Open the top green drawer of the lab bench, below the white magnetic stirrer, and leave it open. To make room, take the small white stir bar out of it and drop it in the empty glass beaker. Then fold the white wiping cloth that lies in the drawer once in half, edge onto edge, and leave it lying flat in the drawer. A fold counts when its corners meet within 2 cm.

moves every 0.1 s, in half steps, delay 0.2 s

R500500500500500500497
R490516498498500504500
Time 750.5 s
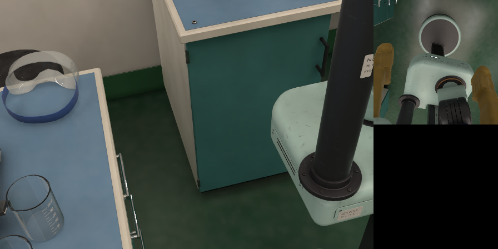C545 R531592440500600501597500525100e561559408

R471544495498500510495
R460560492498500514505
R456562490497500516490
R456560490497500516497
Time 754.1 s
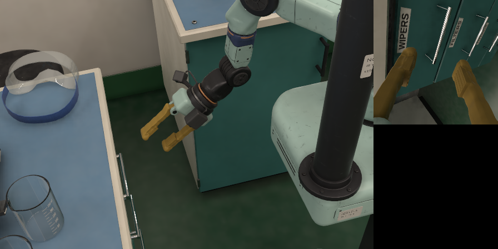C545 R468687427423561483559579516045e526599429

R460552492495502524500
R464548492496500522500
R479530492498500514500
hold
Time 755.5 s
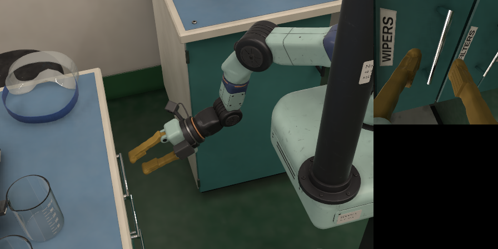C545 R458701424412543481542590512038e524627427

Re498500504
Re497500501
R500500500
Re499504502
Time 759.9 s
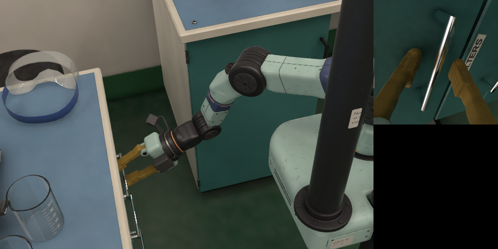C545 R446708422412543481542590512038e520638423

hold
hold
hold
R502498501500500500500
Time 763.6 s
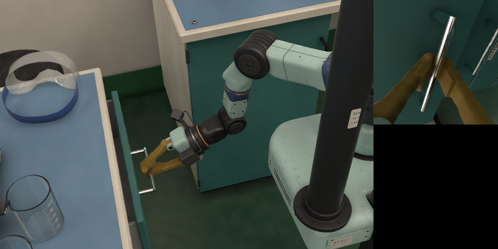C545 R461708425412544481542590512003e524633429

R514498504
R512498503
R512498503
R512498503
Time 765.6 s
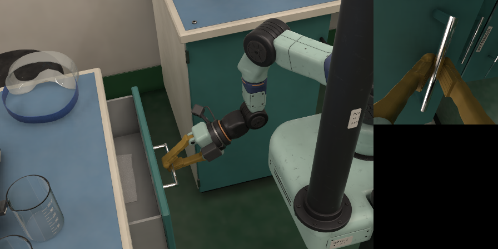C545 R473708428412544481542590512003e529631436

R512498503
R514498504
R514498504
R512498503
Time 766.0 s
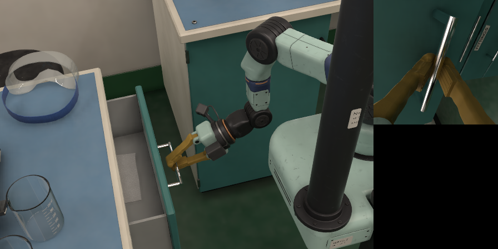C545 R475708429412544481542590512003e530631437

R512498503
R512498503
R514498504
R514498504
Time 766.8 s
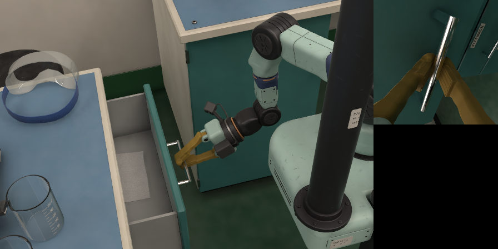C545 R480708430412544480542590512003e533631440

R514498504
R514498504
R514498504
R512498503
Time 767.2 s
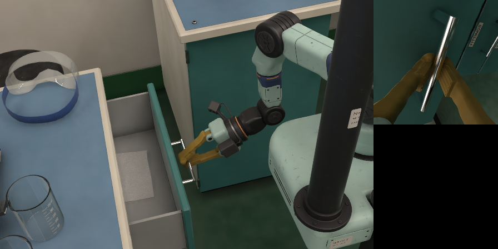C545 R483708430412544480542590512003e535631441

R512498503
R512498503
R514498504
R514498504
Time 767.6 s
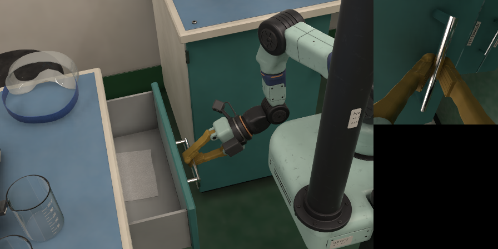C545 R485708431412544480542590512003e537631442

R514498504
R512498503
R512498503
R514498504
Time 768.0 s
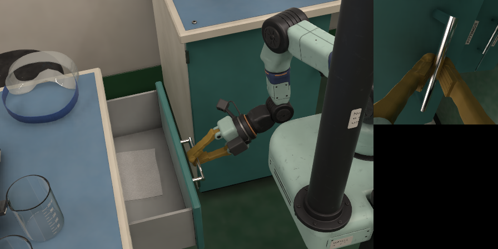C545 R487708431412544480542590512003e539631444

R514498504
R514498504
R512498503
R512498503
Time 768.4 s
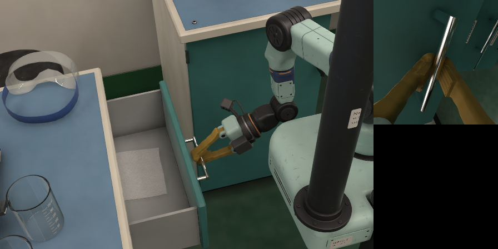C545 R490708432412544480542590512003e541631445

R514498504
R514498504
R512498503
R512498503
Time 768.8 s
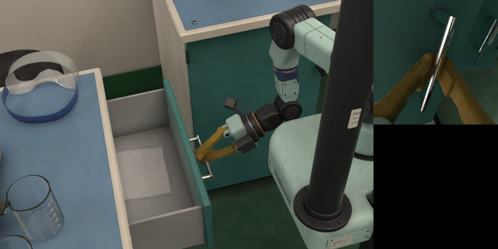C545 R492708433412544480542590512003e543631446

R514498504
R514498504
R514498504
R512498503
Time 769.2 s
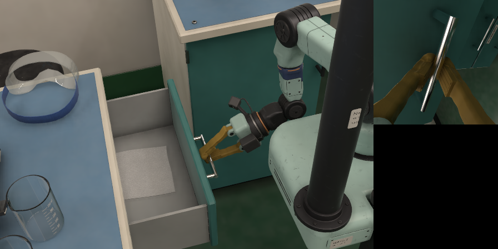C545 R495708433412544480542590512003e545631448

R512498503
R514500504
R514500504
R512500503
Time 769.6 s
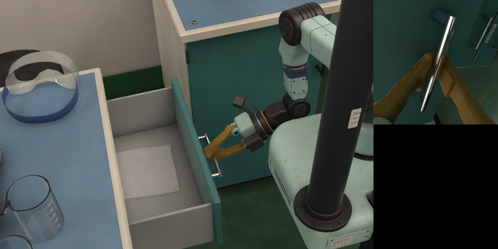C545 R497708434412544480542590512003e547631449

R512500503
R512500503
R512500503
R512500503
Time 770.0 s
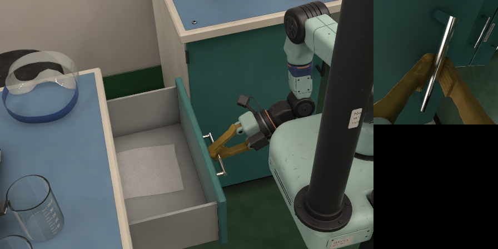C545 R500708434412544480542590512003e550631450

R512500503
R512498503
R512498503
R512498503
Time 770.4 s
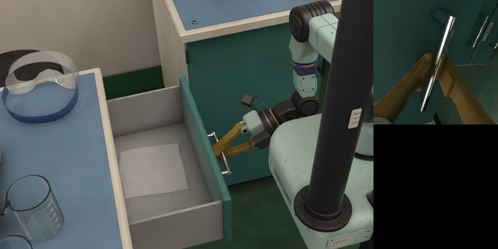C545 R502708435412544480542590512003e552631451

R514498504
R514498504
R512498503
R512498503
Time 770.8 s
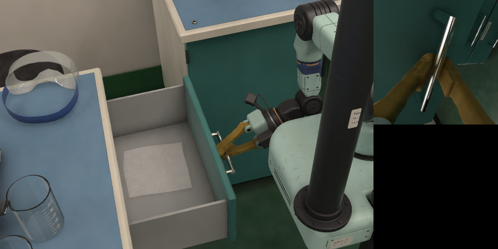C545 R504708435412544480542590512003e555631451

R512500503
R512500503
R512500503
R514500504
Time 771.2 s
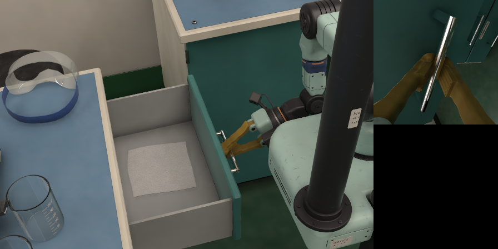C545 R507708436412544480542590512003e557631452

R512500503
R512500503
R512500503
R512500503
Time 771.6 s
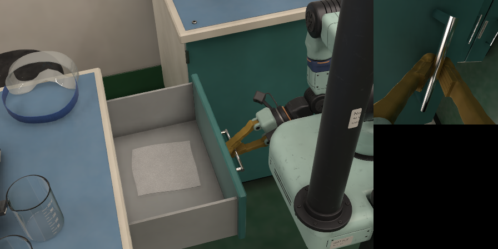C545 R509708437412544480542590512003e560631452

R512500503
R512500503
R512500503
R512500503
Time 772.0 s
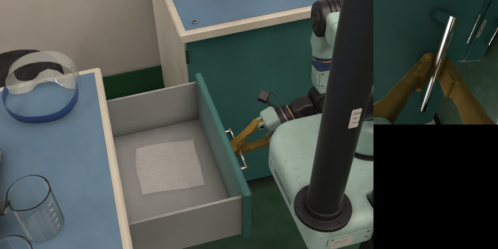C545 R512708437412544480542590512003e563631453

R510500502
hold
hold
hold
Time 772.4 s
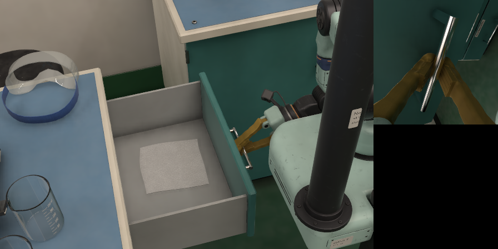C545 R514708438412544480542590512003e565631453

hold
R504500502
R508500502
R510500502
R510500502
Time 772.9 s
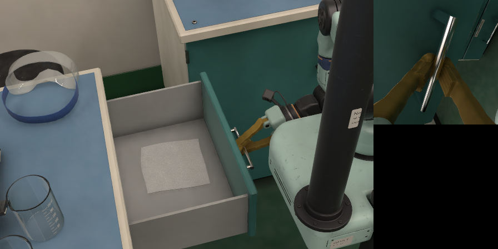C545 R515708438412544480542590512003e566631453

R510500502
R510500502
R510500502
R510500502
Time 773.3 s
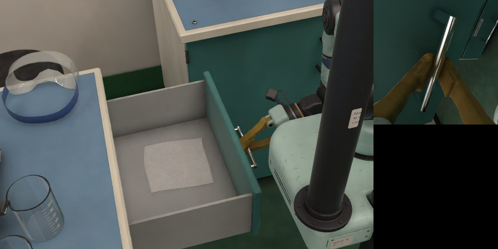C545 R517708438412544480542590512003e568631453

R510500502
R510500502
R510500502
R508500502
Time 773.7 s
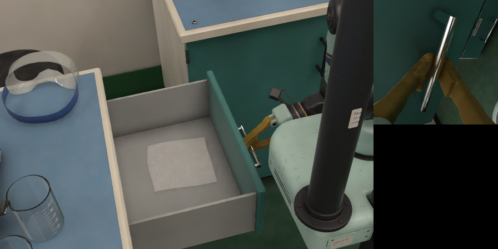C545 R519708439412544480542590512002e570631453

R508500502
R510500502
R510500502
R510500502
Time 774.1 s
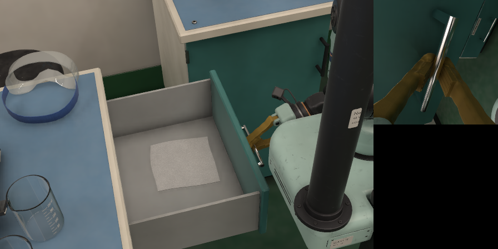C545 R521708439412544480542590512002e572631453

R510500502
R510500502
R508500502
R508500502
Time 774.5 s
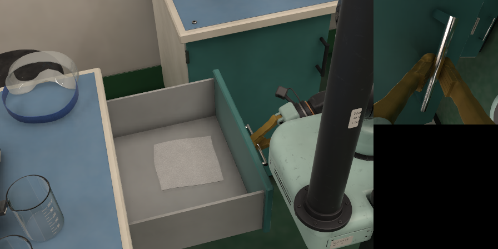C545 R523708440412544480542590512002e574631453

R510500502
R510500502
R510500502
R510500502
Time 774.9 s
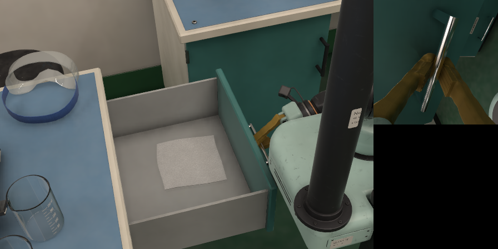C545 R525708440412544480542590512002e576631453

R510500502
R508500502
R508500502
R510500502
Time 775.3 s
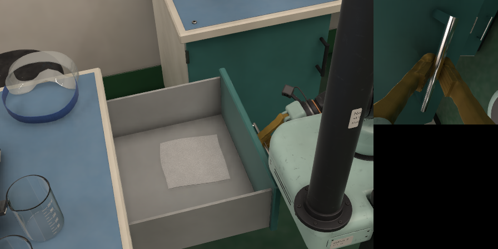C545 R527708441412544480542590512002e578631453

R510500502
R510500502
R510500502
R510500502
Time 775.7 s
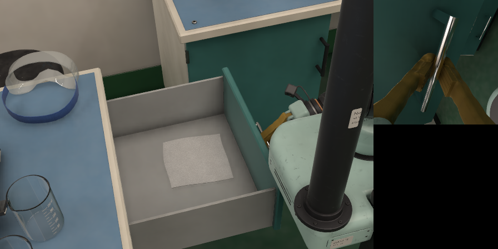C545 R529708441412544480542590512002e579631452

R508500502
R508500502
R510500502
R510500502
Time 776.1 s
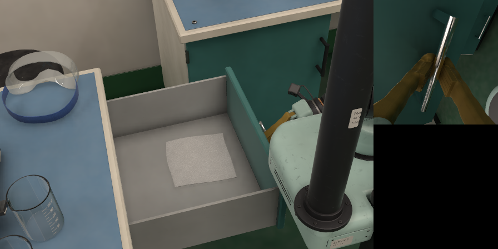C545 R531708441412544480542590512002e581631452

R510500502
R508500502
R510500502
R510500502
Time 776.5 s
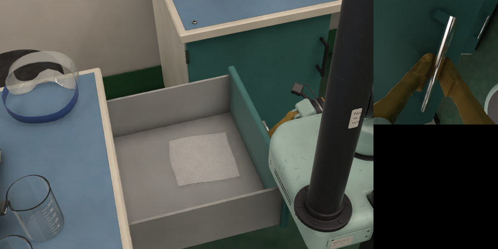C545 R533708442412544480542590512002e583631452

R510500502
R508500502
R510500502
R510500502
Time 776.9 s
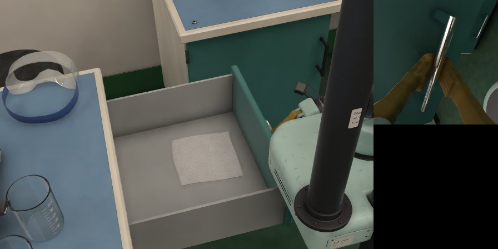C545 R535708442412544480542590512002e584631451

R510500502
R508500502
R508500502
R510500502
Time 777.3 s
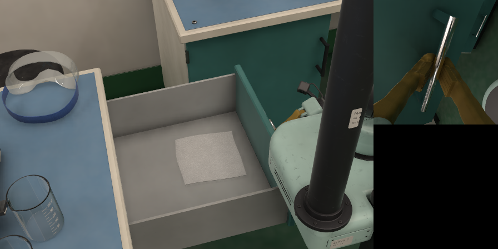C545 R537708443412544480542590512002e586631451

R510500502
R508500502
hold
hold
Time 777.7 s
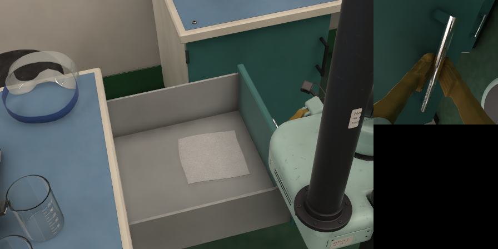C545 R538708443412544480542590512002e587631450

hold
R502500501
R504500500
R508500502
R510500502
R510500502
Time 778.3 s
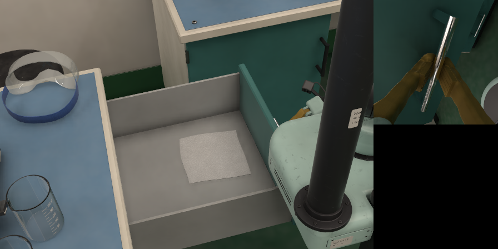C545 R539708443412544480542590512002e588631450

R508500502
R508500502
R508500502
R508500502
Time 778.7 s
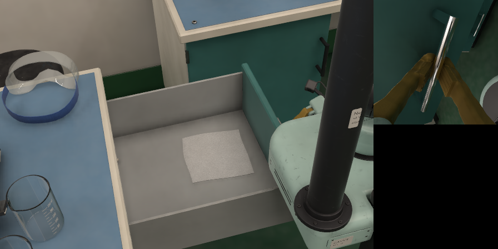C545 R541708444412544480542590512002e589631449

R512500503
R516500503
R502500501500500500500
hold
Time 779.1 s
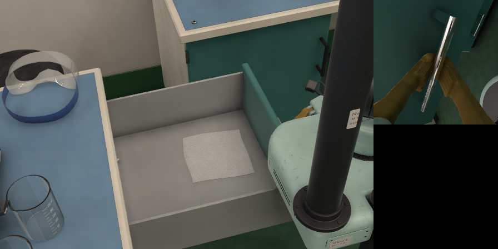C545 R541708444412544480542590512002e590632449

hold
hold
hold
R502500501500500500530
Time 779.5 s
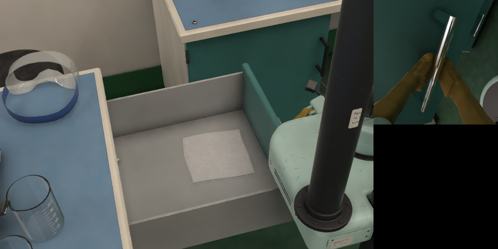C545 R541708444412544480542590512002e590632449

hold
hold
hold
hold
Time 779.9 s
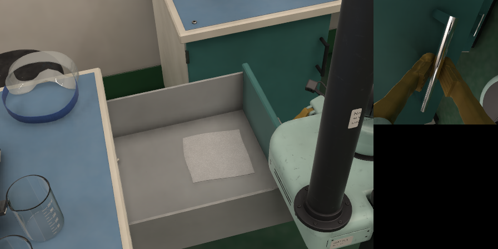C545 R541708444412544480542590512013e590632449

hold
R508496502
R522488504
R531480508
